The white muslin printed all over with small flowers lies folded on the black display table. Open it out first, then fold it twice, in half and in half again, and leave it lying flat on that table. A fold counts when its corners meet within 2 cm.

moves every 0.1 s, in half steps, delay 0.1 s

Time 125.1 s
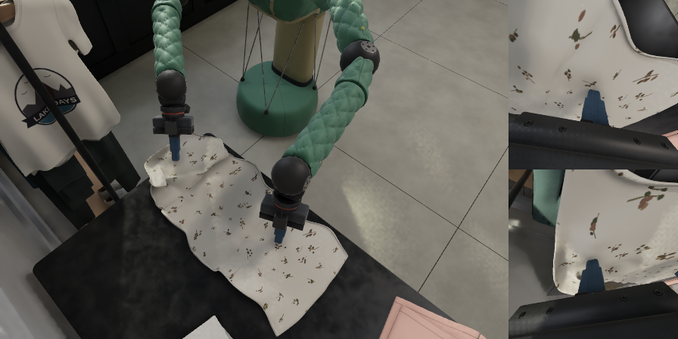C556 R446707398500579438600500500000e432662559 L522708335494594467594495467000e586661466

hold
R501502504
L500498503
hold
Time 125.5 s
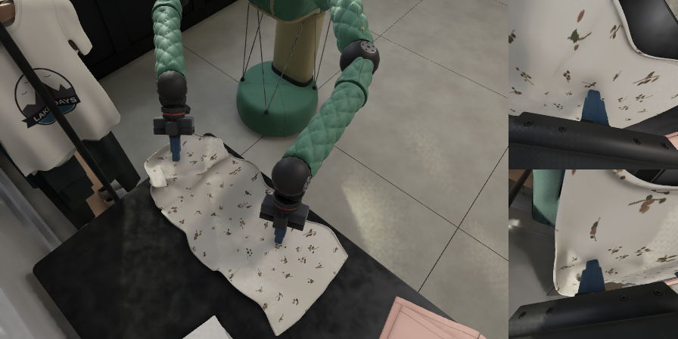C556 R446707398500579438600500500000e432662559 L522708335494594467594495467000e585662466

L506496500
L515496495497498500500
L523496490496496501500
L528496489496496501500
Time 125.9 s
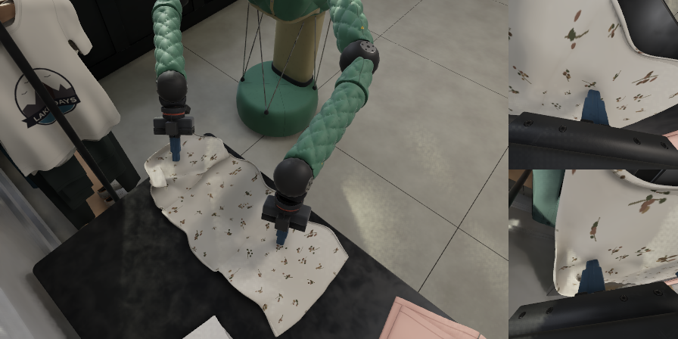C556 R446707398500579438600500500000e432662559 L524708333494594466595495468000e586662466

L529496488496496501500
L526496488494498500500
L522496492494498500500
Le469498498
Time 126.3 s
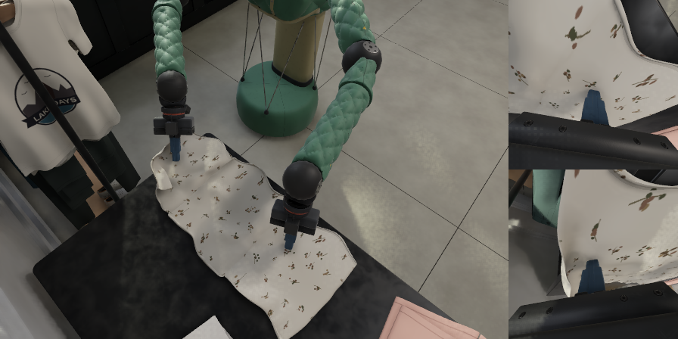C556 R446707398500579438600500500000e432662559 L530708330494593463595494470000e588662466

hold
hold
L498496504
hold
R500490506
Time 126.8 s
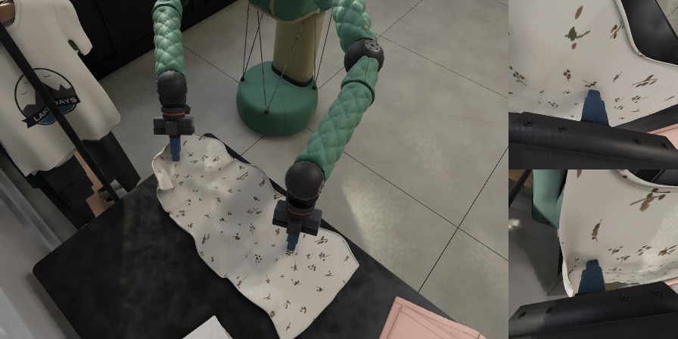C556 R446707398500579438600500500000e432662559 L530708330494593463595494470000e589661466

R501474507
R499452511
R500432518
R497424537 L508494503498498501500
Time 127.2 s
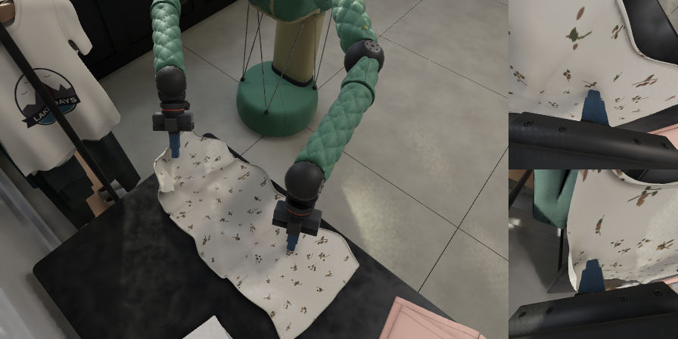C556 R446700399500579438600500500000e429658560 L530708330494593463595494470000e589661466

R499430559e450474525 L518496500
R494436582e425474544 L533496495497496503500
R495446595e420478551 L542494493496494501500
R496462602 L553496491496492501500
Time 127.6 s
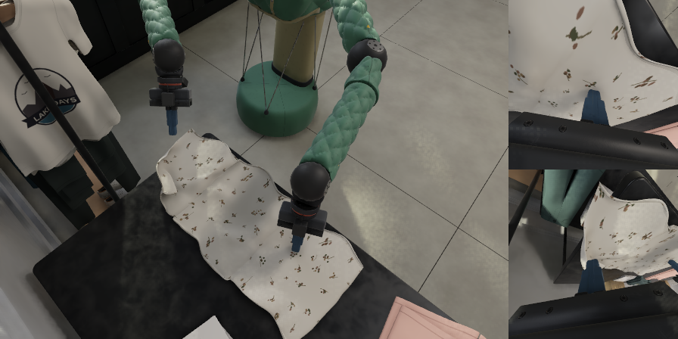C556 R445688413500579438600500500000e411651570 L536708328494592461596494473000e593661466

R495464607 L553494491496492501500
R497476606 L553498494496494501500
R497478606502500499500e438498557 L552494492496494501500
R498482608503502497500e442498558 L546496492497494500500
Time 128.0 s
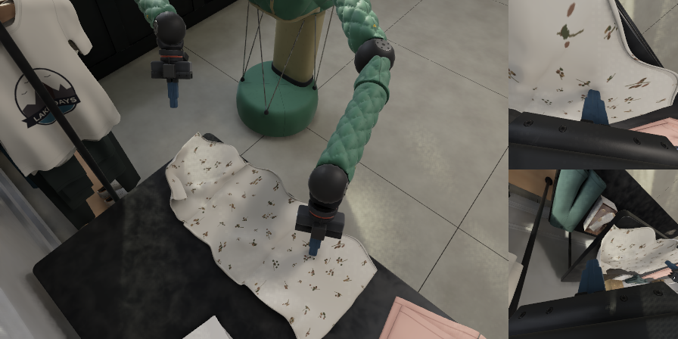C556 R445682435499578438600500500000e393648585 L547708326496591458597495478000e598661467

R498484610505504496500e446498557 L537496494498494501500
R498484610505506493500e449498557 L526494499
R501488611505506493500
R502490612505506493500
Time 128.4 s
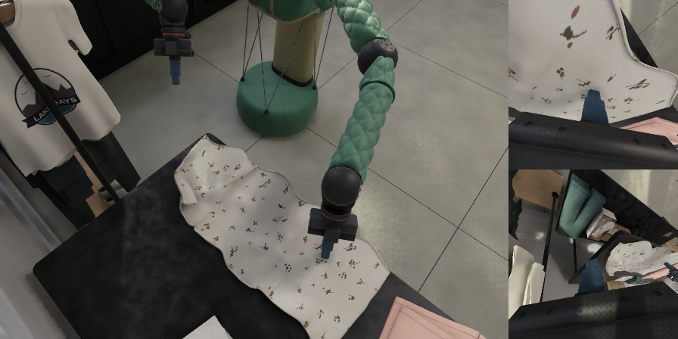C556 R444679457500580440600497496000e381646600 L552707325496591458598495481000e600661467

R502492609506506495500 L500496503
R502494612506506495500e462500557
R503496611505506496500
R504498587503504495500
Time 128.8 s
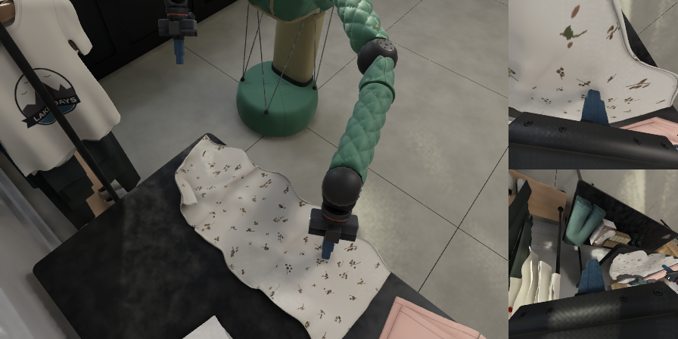C556 R444678478499581442599494491000e371645613 L552707325496591458598495481000e600661467

R502498548503502497500 L501496504
hold
hold
R501498502 L501496504
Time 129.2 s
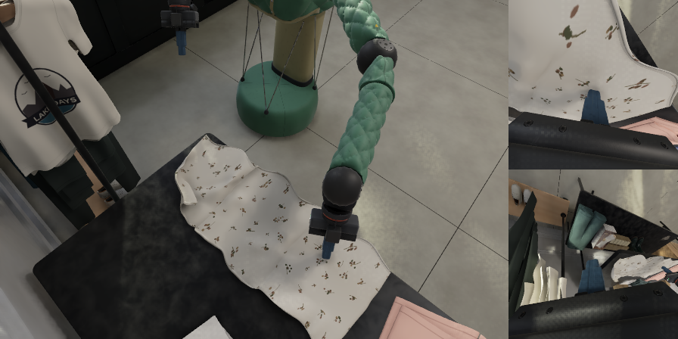C556 R445678484500582443599493490000e369645617 L552708324496591458598495481000e599662467

L500494506
R500496503 L500486506
L499470508
L498448513
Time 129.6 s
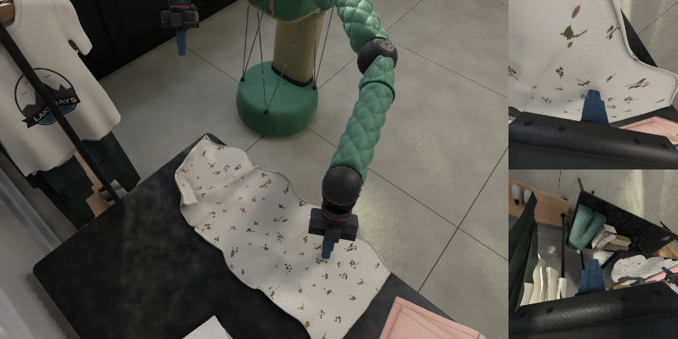C556 R445678484500582443599493490000e369645617 L552706325496591458598495481000e600661467

L493432519501500504500
L474426528504500510500
L450424540509498519500
Re505506490 L428432554510498523500e485486497
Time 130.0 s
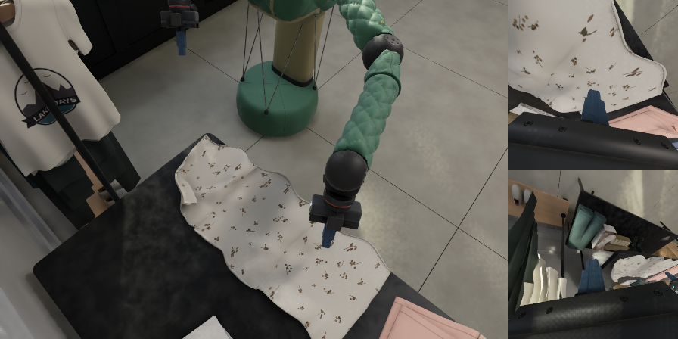C556 R445678484500582443599493490000e369645617 L547692330490591460598502481000e603657468

L416442562511498525500e492490499
L410456564511498525500
L400470568514498525500
L399486566513498521510
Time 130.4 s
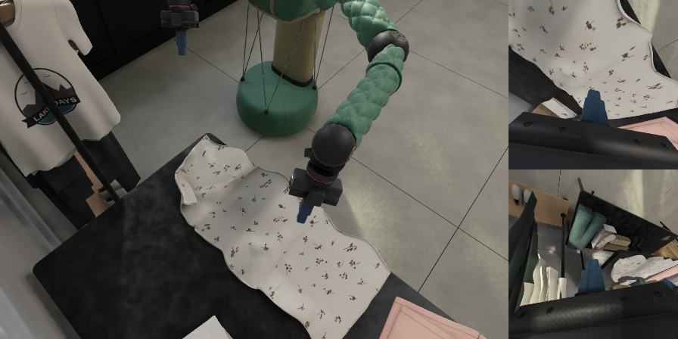C556 R445678484500582443599493490000e369644617 L529683342475591467597520484000e606656468

R500498503 L395496565512500516506
L395502562510500515500
L398506559510500512497e452512491
L395508556510500512500
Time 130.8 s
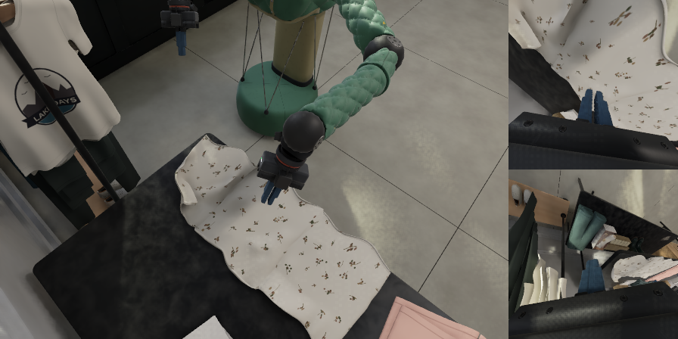C556 R445678484500582443599493490000e369645617 L508684354466590474594531486002e603659468

L396510551510500512506
L395518544512500514505
L396528532512500514500
L404542520510500512500
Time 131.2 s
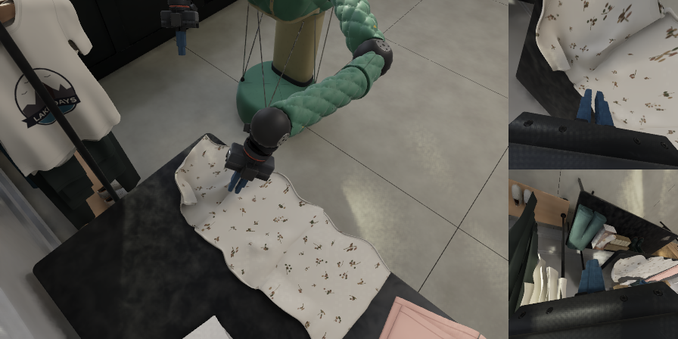C556 R445678484500582443599493490000e369645617 L486688362458589481591541489008e592663466

L430560505e424526497
L455566494
L471558491
L481548493
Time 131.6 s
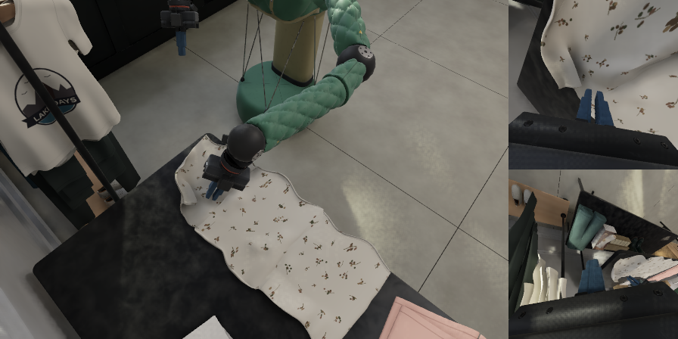C556 R445678484500582443599493490000e369644616 L474702361456588483590543491008e583667466

L488534495
L493518498
hold
L501498502500500500500
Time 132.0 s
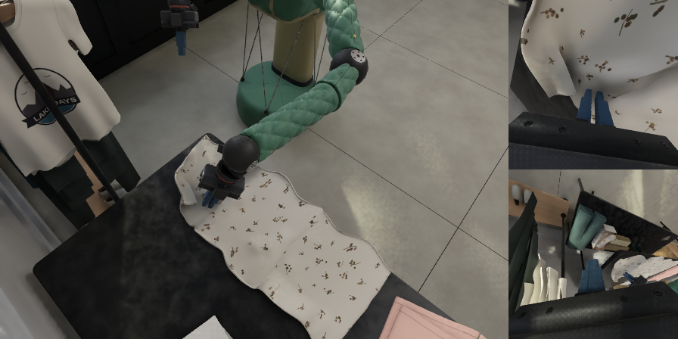C556 R445678484500582443599493490000e369644617 L473707360456588483590543491008e580670466

hold
hold
L493494504500500500518
L484490506500500500538
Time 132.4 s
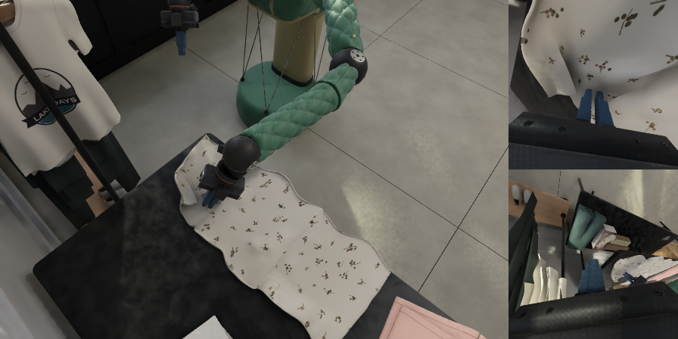C556 R445678484500582443599493490000e369644617 L472707360455588483590544491008e579670466

L478488506497500497500
L480490504496498495539
L478496506495498494500
L477500504493498492519
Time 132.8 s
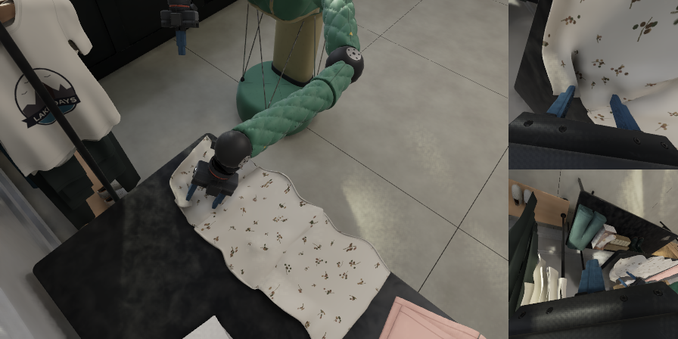C556 R445678484500582443599493490000e370644616 L468704361458589481591541490066e575668466

L476498505494498490500
L478504506494498487517
L476502505491498484500
L480508504490496479507
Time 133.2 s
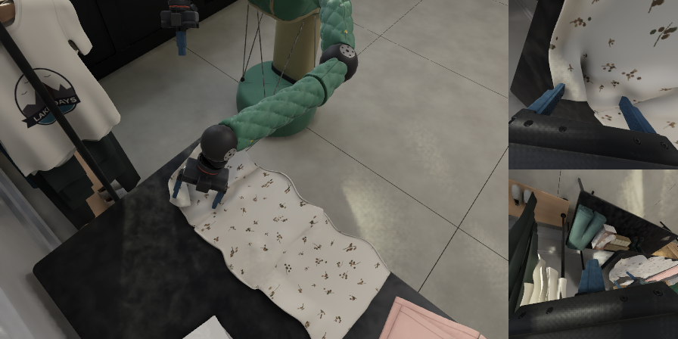C556 R445678484500582443599493490000e370645616 L463704361467591476594531490101e569665466

L480508504488496476500
L485510505486498475500e435488504
L491512505488498474500e437486507
L495510504490498477500e438492508
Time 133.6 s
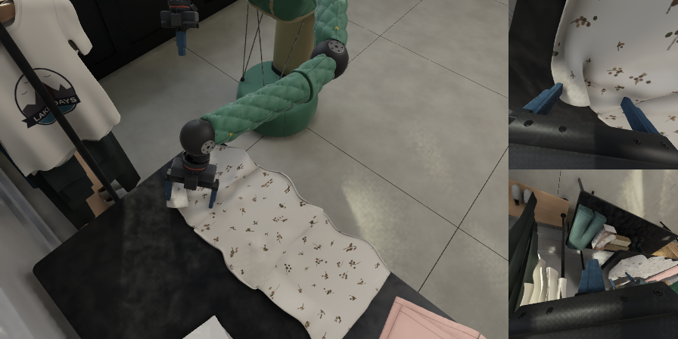C556 R445678484500582443599493490000e370644616 L461706361485594468599512490108e562661466

L498508504493500480500
L498506504494500484500
L500502503495500491500
hold
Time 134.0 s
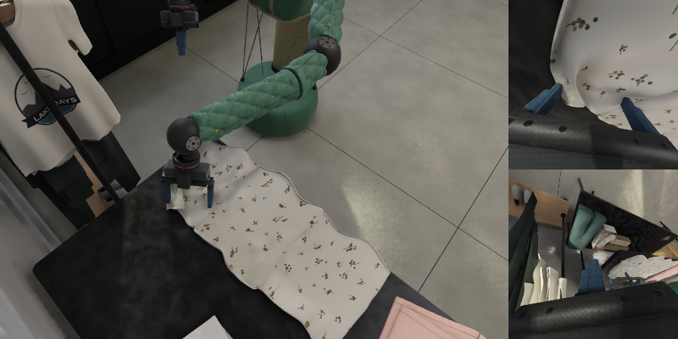C556 R445678484500582443599493490000e370644616 L460708362496593464599500490108e557660467

hold
L503494503
L503488503500500500490
L503482503500500500490
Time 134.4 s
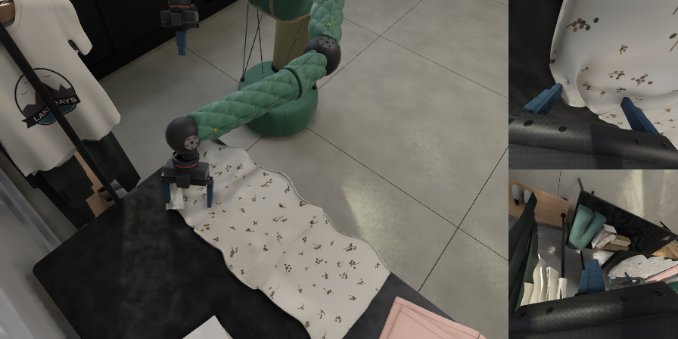C556 R445678484500582443599493490000e370644616 L460707361496593464599500490104e557660467

L500476503500502500490
L493480501498510501479
L486486499496520501468
L483492499494524500500
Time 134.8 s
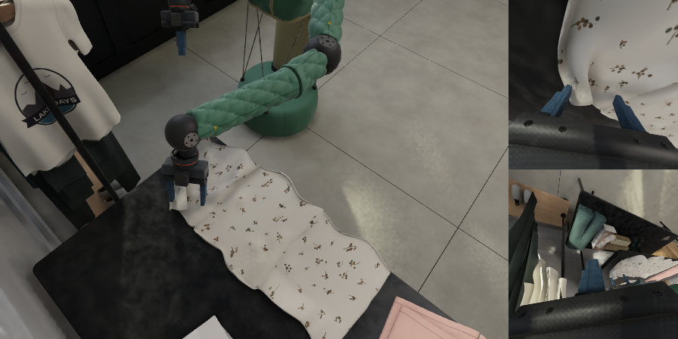C556 R445678484500582443599493490000e370644616 L459705361493593463598500483064e557659467

L483492499494526500486
L482492500496526501500
L483494499496524501500
L487500501496516501500
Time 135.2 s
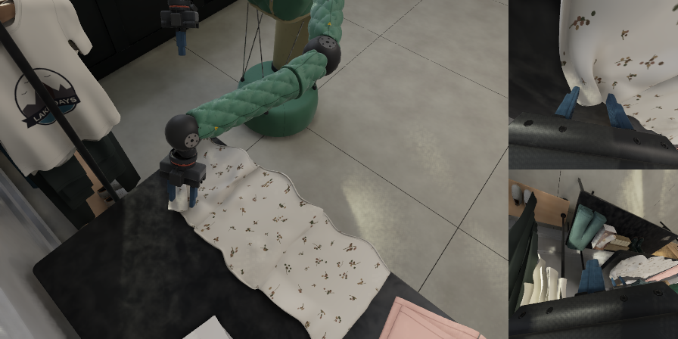C556 R445678484500582443599493490000e369644616 L455704360486591462594500465050e557660467

L497506503498506501500
L501510504
L501512504
L500512503
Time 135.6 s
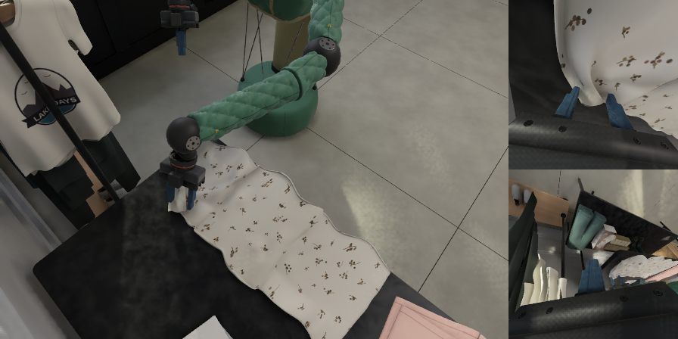C556 R445678484500582443599493490000e369644616 L454707360485591462593500463050e557662467

L500508503
hold
L500500503500500500510
L497500505
L491500508500500500522
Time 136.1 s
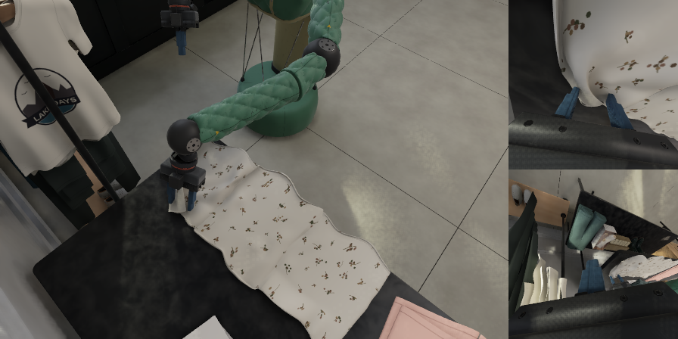C556 R445678484500582443599493490000e370644616 L454708360485591462593500463050e557662467

L488500508
L487500509500500500513
L487500509
L485500510499500498512
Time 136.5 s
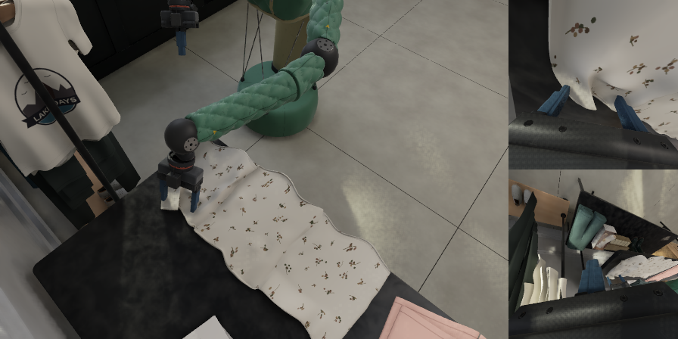C556 R445678484500582443599493490000e370644616 L452708361484591462593500463085e555662467

L485500510
L485500510500500500511e460500508
L485500510
L487500509
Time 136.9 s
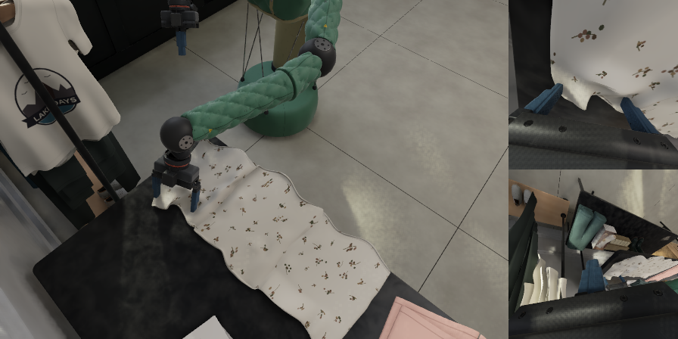C556 R445678484500582443599493490000e370644616 L449708362485591462593500463108e553661468

hold
L497500505
L498500504
hold
hold
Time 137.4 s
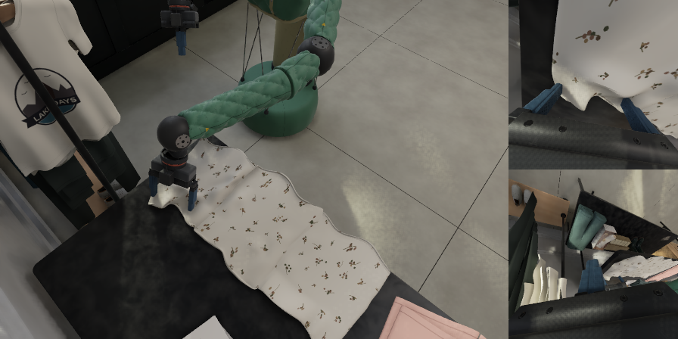C556 R445678484500582443599493490000e370644616 L448708363485591462593500463108e552661468

hold
L498494504
L498486504500500500490
L501476504500500500490
L503468503499502498490
L505468503494504502481
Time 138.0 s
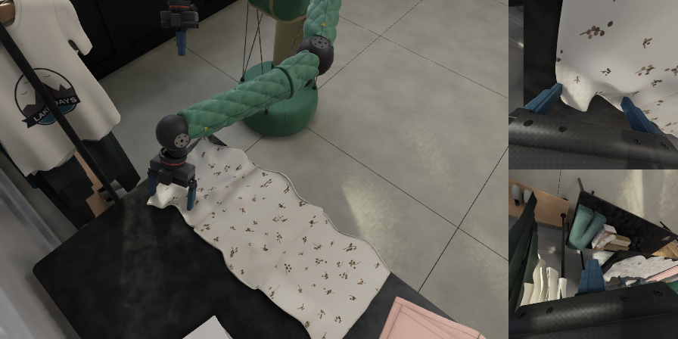C556 R445678484500582443599493490000e370644616 L448705362485591462593500463098e552660468

L507476505488508505471
L513482502485508507500
L510484502485510507471
L508484501485510507500
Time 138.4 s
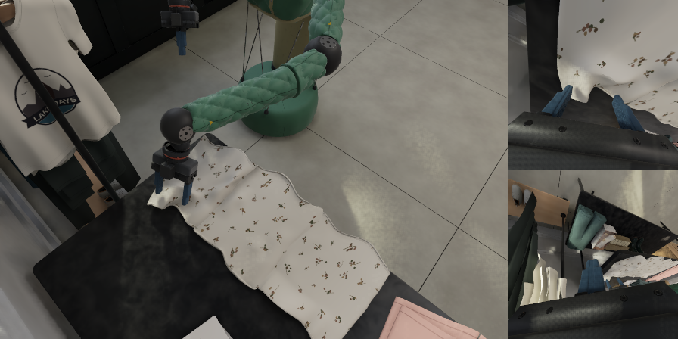C556 R445678484500582443599493490000e370644616 L449701362480587455591500458058e561660466

L507484502487510506500
L504488505491506505500
hold
hold
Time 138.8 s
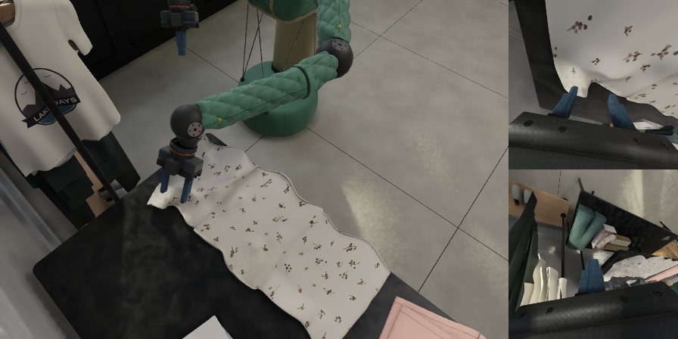C556 R445678484500582443599493490000e369644616 L450699362474583450588500453056e567661466

hold
L499498498505514496500
L500500494508526493497
L500502494509532492500
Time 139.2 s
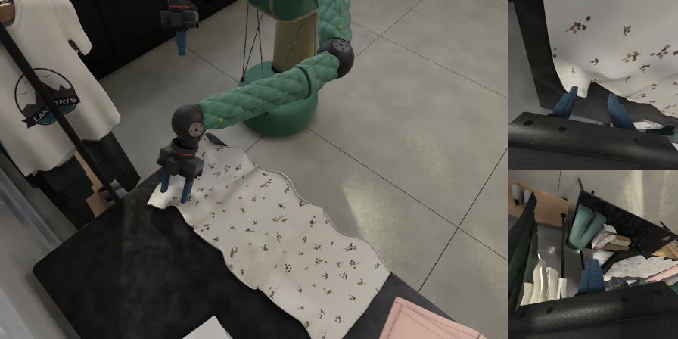C556 R445678484500582443599493490000e370644616 L450700362472584454585500448056e565661466

L500504494509532492500
L499504498511532491500
L498506501509530492500
L501514504508522493500
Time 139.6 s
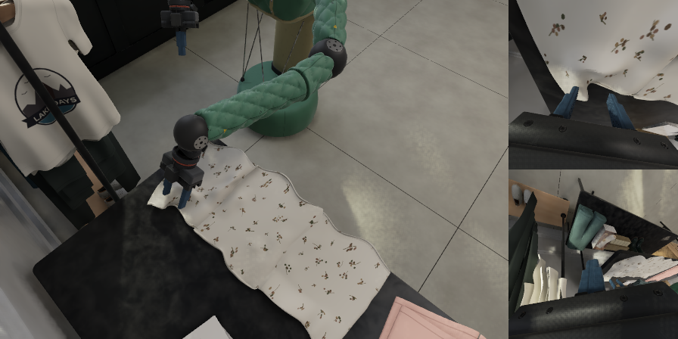C556 R445678484500582443599493490000e369644616 L450702360468589467571499430053e559662467

L503524503505514496500e453508509
L501526504
L503522503
L501510504499500498500
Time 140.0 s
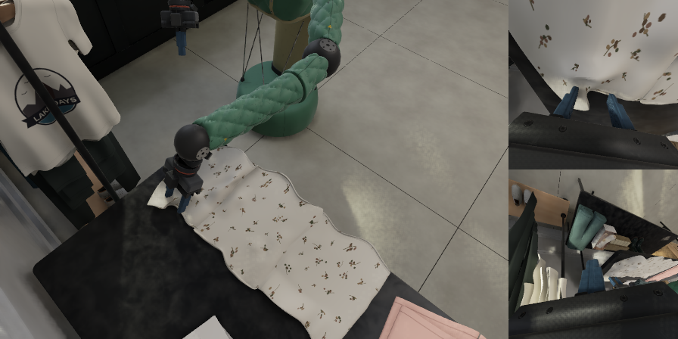C556 R445678484500582443599493490000e370644616 L450707360467590472565500424053e557663467

L500502503499500498509
L497502505
L495500510500500500520
L493500514
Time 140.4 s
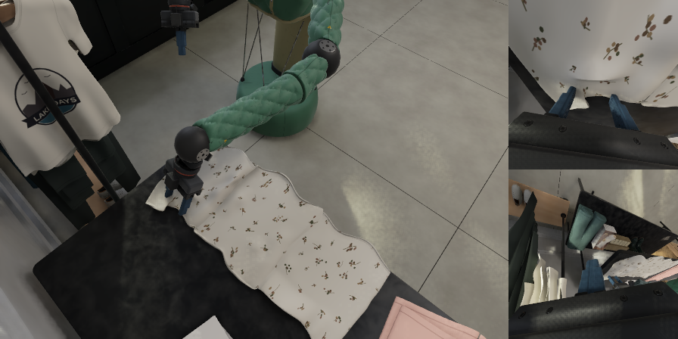C556 R445678484500582443599493490000e370644616 L450708361468590472565500424072e557663467

L492502515500500500512
L489500515
L491500513500500500511
L491500513
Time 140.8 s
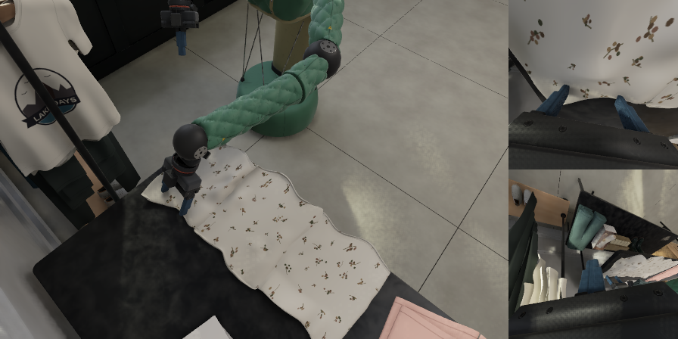C556 R445678484500582443599493490000e370644616 L448708363467590472564500424094e558663467

L492500515499500498509
L492500515
L492500512
hold
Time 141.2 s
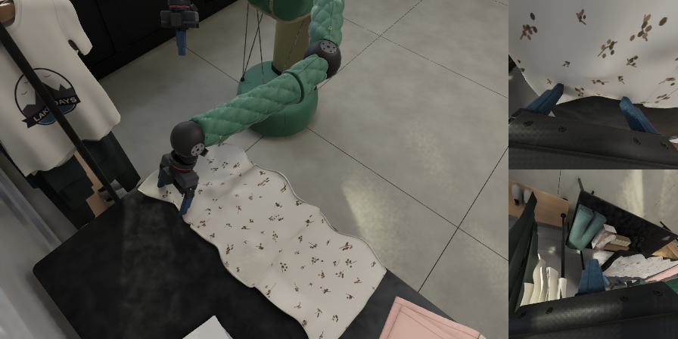C556 R445678484500582443599493490000e370644616 L447708365467590472564499423104e558664467

hold
hold
L502500511
L504500517
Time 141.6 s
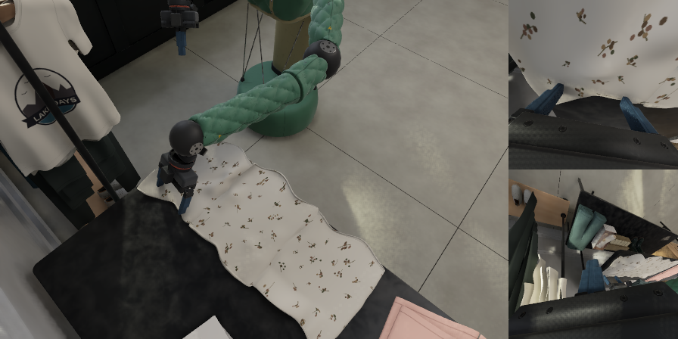C556 R445678484500582443599493490000e370644616 L446708366467590472564500423104e558664467

L508500525
L509502526
L511502528
L508500525
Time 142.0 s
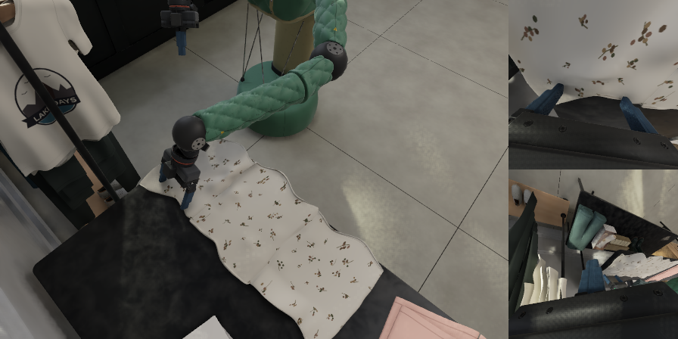C556 R445678484500582443599493490000e370644616 L448708370467590472564500424104e564665466

L504502517
L502502509
hold
hold
R506498498 L501492504
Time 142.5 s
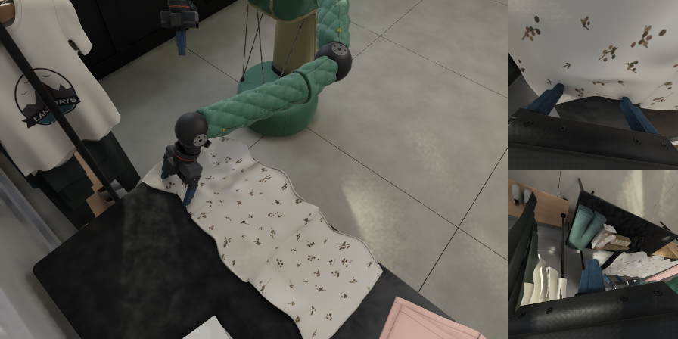C556 R445678484500582443599493490000e370645616 L448708372467590472564500423104e566665466

R513500491 L503480503
R516502488 L512464505
R516500488 L524448506e499482498
R518500487 L542436506500500500500e517478498
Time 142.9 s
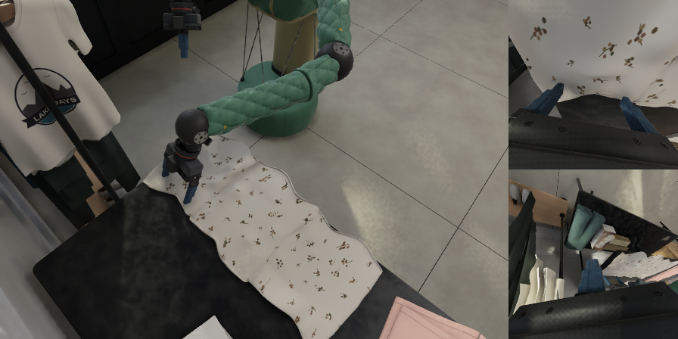C556 R447679481500582443599493490000e371645613 L451702372468590472564499423104e569662466

R522502486 L558436506e530480498
R524504482 L582446497
R525504481 L599460489
R526504478 L608470481
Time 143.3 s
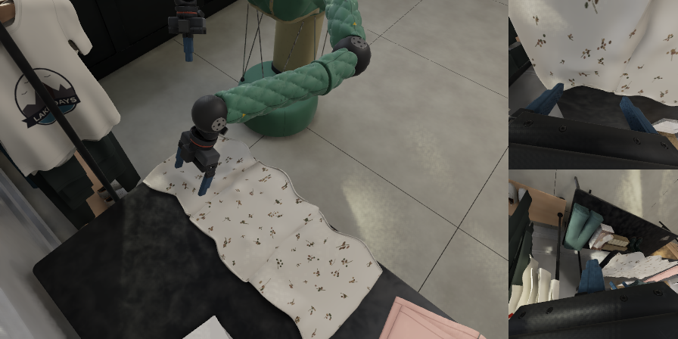C556 R452680477500582443599493490000e375645608 L466692371468590472564499423104e583658466

R526506478 L609474477
R530506477e525508462 L610478474e551498504
R532508475e527508461 L607480471e546498505
R533506474e530510458 L609480469e541500504
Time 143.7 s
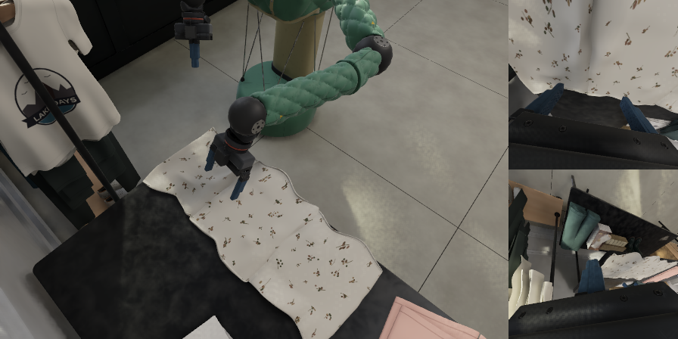C556 R458682472500582443599493490000e379645602 L489688365468590472564499423104e598657467

R533508474e530516461 L607484471e536502508
R532506472e533512458 L610484468e536500508
R532508472 L610486468e533504508
R535508473 L607488471e531502508
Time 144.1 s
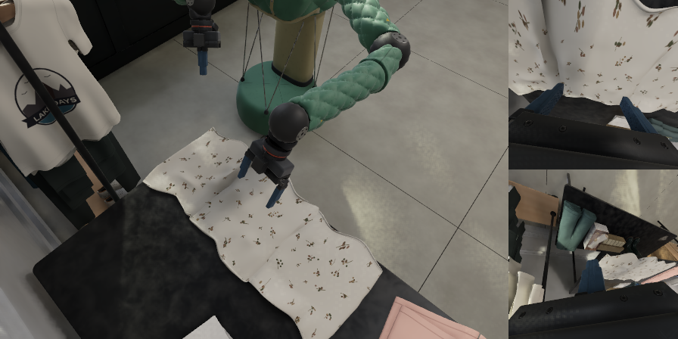C556 R465684466500582443599493490000e384646595 L511686358468590472564500423104e610657469

R533508474 L608490472
R530508477498500501500 L609490477
R524506479497498503510 L608492481499500498496
R520504483497494505506 L590494485493504492500
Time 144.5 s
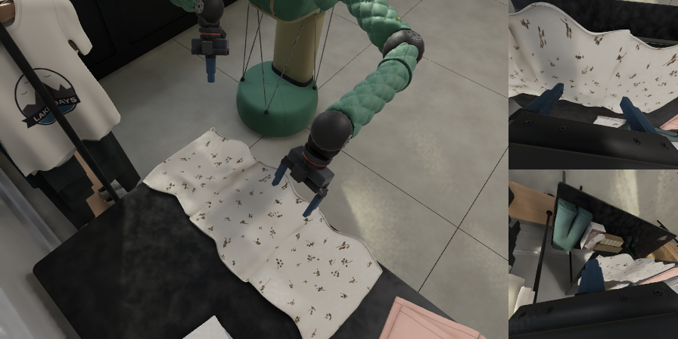C556 R471687460499582442599494491006e390647589 L533685353468590472564499423104e621657473

R514502488497492508500 L575496488487510485490
R511500491495492510505 L553496494480516477500
R512500490495490512507 L546498495478518474495
R515500484492484518500 L541498496476520476500
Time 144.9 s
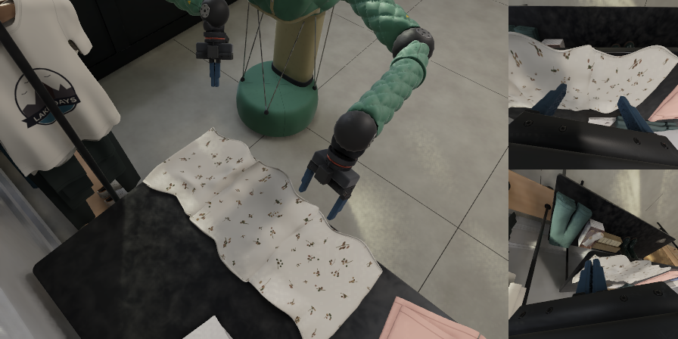C556 R474688457497580440600501497008e392647586 L546685350477590464555482419089e628656475

R517502480490480525505 L544500493476518476495
R519504479490476528500e527486476 L544502496476518476500e516502510
R520502477490476528505 L541502496476518476495e518502508
R517502477488476529500 L543500497475518474500e521502509
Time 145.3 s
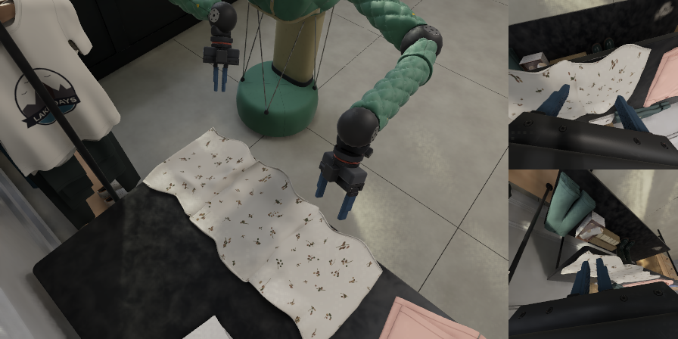C556 R478689452493575434597519512018e396643583 L555686349487587452539460417079e636656478

R517504477488476529505 L540502497476518473494
R516504476490476528500 L540504497478518474500
R517504474490476528504 L541504496476520476495
R517502474490476528500 L543506497476520476500
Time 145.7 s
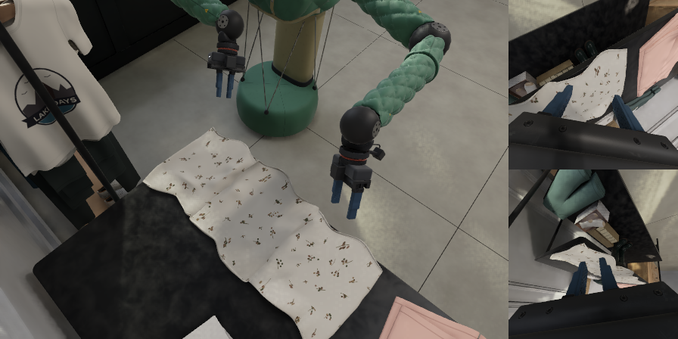C556 R481690446491568427588540526027e400640579 L564688347495579439519441422068e643656482

R517502474488476526505 L540506500476518476494
R517504474487476527500 L540506500476518476500
R516504476488476529505 L541506499476518476495
R516504476488476529500e532494475 L540506500476520476500
